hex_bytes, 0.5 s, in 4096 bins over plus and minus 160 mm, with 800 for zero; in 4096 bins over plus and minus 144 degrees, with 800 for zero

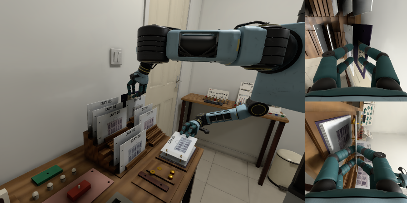R 206 387 712, -64 15 -75, -7 -99 -14, 0, tips 18 -5 130, 19 5 130, -19 5 130, -19 -6 130. L -85 195 779, -33 93 19, -80 -38 47, 12, tips 19 14 131, 19 -14 131, -19 -14 131, -19 14 131. Base. Camera 454, 2 28 96, 100 -8 0

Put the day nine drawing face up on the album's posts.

8017E8808800800800FFF8007D982780082684180082C8458007DB841800800800800800800E64800800800800800800800800800800800800800800800
